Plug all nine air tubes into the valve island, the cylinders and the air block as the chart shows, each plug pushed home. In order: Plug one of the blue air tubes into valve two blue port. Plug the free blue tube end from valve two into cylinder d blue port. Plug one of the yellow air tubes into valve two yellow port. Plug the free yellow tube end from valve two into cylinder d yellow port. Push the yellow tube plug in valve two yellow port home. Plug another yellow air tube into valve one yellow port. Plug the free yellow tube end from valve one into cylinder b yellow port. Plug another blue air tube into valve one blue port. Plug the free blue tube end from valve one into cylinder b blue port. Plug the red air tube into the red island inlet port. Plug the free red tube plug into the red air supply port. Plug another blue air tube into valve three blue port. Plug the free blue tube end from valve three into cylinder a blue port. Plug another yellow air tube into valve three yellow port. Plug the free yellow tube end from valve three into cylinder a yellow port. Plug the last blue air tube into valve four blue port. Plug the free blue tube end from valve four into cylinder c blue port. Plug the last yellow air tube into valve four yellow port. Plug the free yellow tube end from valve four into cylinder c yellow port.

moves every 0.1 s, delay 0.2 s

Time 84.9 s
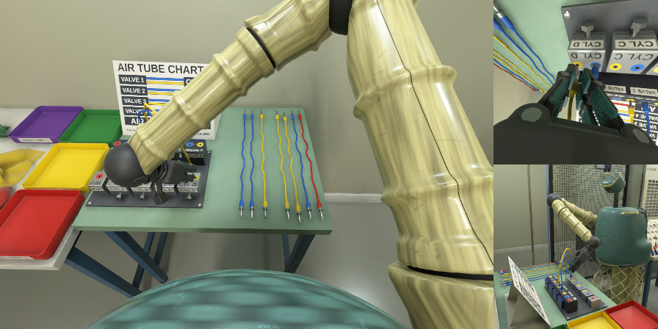C548 R457630356524579557408500539013e541521353

hold
R500501500e501504502
R500502500
R501504500
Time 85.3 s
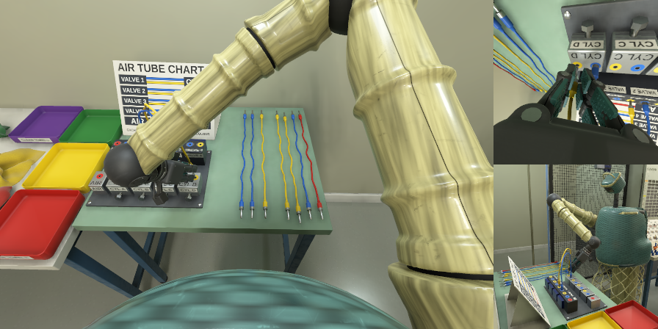C548 R457630356524579557408500539013e541521353

R501504499
R500504499
R500504500
R500505500
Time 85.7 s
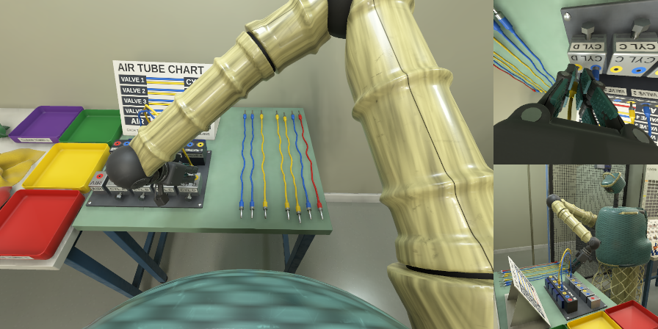C548 R457631356524579557408500539013e541522354

R500505500
R501504500
R501504500
R501505500
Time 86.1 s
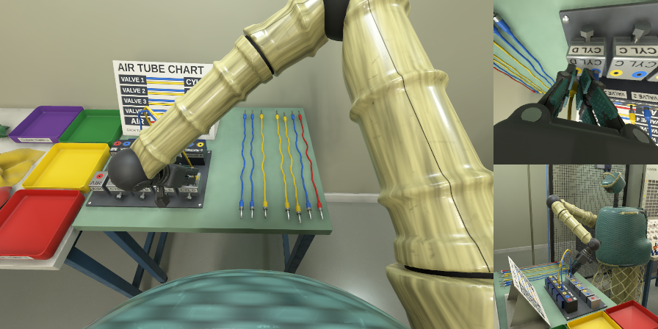C548 R457633356524579557408500539012e540523354

R500500500500500500500
R501498500
hold
hold
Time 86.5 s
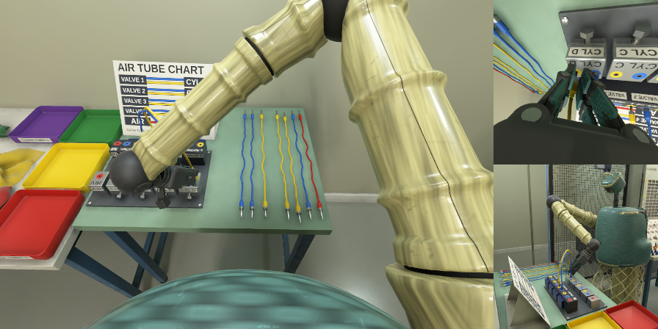C548 R457634356524579557408500539012e540524354

hold
hold
R501499500498500500514
R501499500495500501505
R500498500492500503500
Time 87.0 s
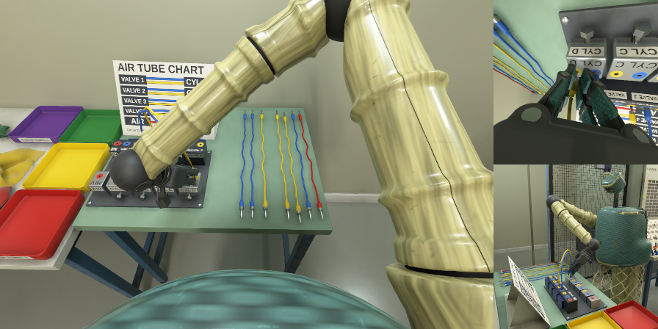C548 R458634356524579557408499539012e541524354

R499499501490500504500
R500498501488500505500
R500498501488500505500
R500498501488500505500
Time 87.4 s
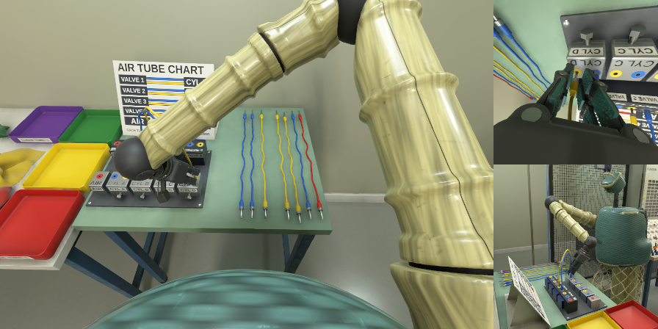C548 R458633356520586548408500539018e548526356

R500499500488500505500
R500499500488500505500
R501498501489500505500
R501499501491500504500
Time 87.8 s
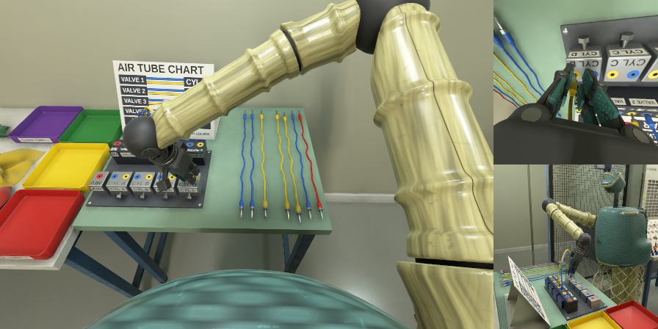C548 R458633357514594531408501539018e559531358

R500500501493500503500
R499500501496500502500
hold
R500500499
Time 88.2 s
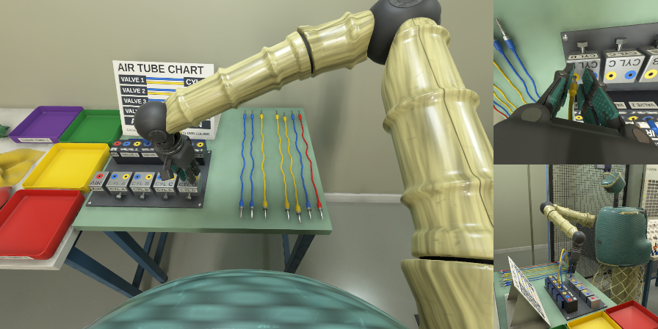C548 R458632357508598518408500539018e566536360

hold
hold
R500500500500500500482
hold
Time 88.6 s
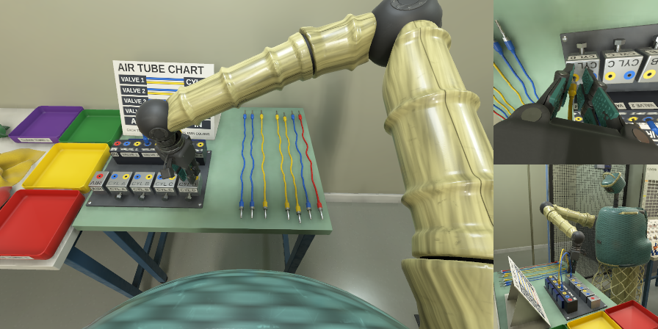C548 R458632357507598516408500539018e567537360

hold
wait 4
R500502500
R500504499
R500506499
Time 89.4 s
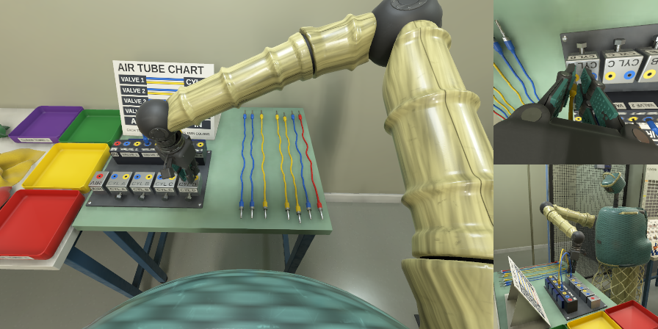C548 R458632357507598517408500539012e567537360

R500507499
R500507499
R500507499
R500508499
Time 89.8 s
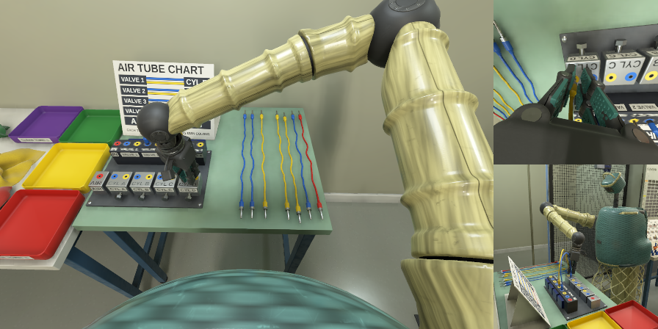C548 R458634357507598517408500539012e566537360

R500510500
R500510500
R500509500
R500509500e502510503
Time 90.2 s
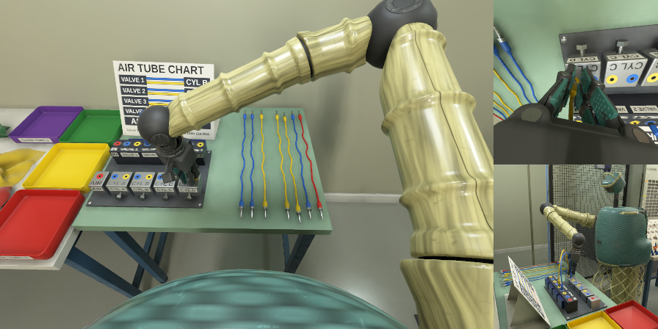C548 R458636357507598518408500539012e566538360

R500509500
R500508500
hold
hold
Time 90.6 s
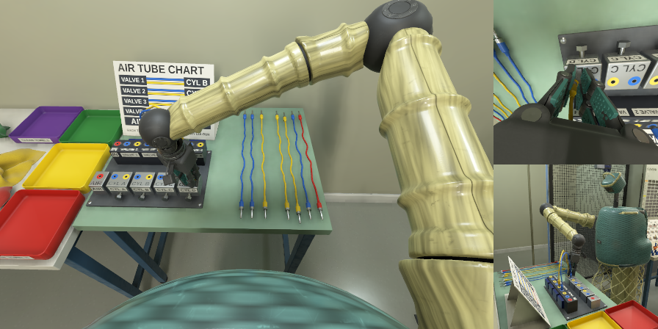C548 R458637357507598518408500539012e565540361

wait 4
R501505500
R501501500
R500498500
R500496500
R500495500
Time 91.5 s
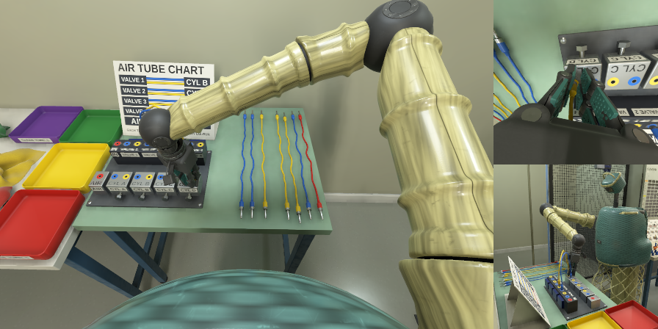C548 R458637357507598517408500539012e566540361

hold
hold
hold
hold
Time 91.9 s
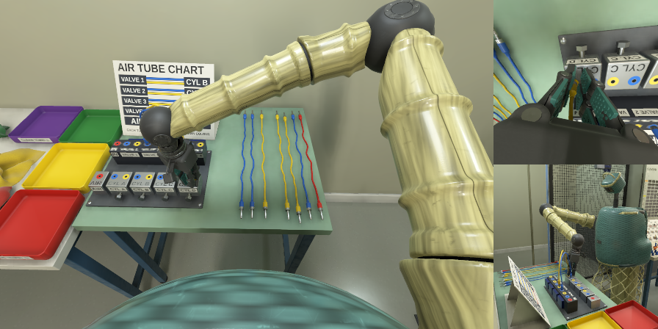C548 R458637357507599516408500539012e567540361

R500500499500500500500
hold
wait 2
R500500500500500500514
R500500500500500500510
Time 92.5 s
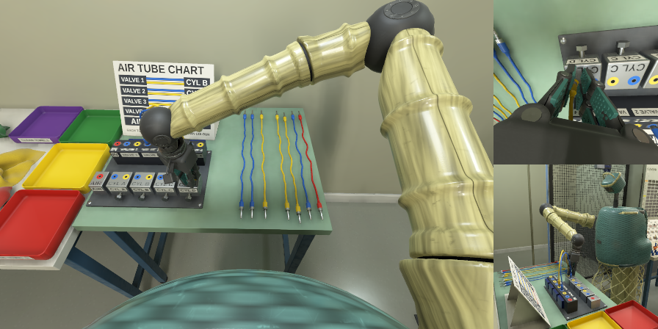C548 R458637357507598516408500539012e566540361

hold
hold
hold
hold
R499494497
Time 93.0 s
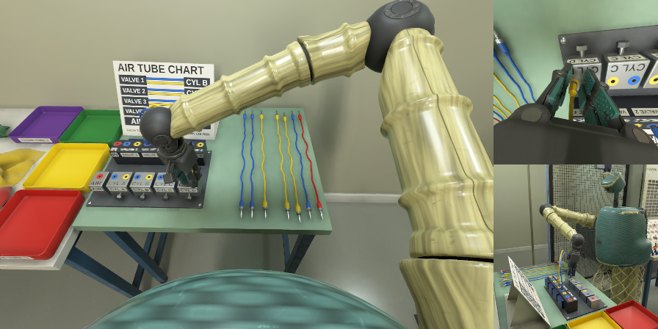C548 R458637357507598516408500539022e566540361

R499488495
R497482491500501500500
R495478488499501500500
R496475486497502501500
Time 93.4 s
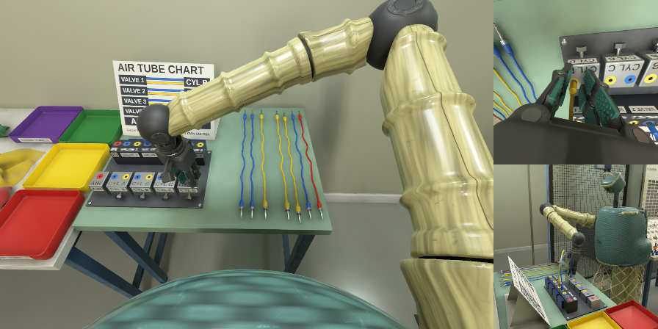C548 R457634355507598516408500539022e567538360

R501474485495504502500
R514479490495509502500
R524485495496514502500
R528490498497516501500
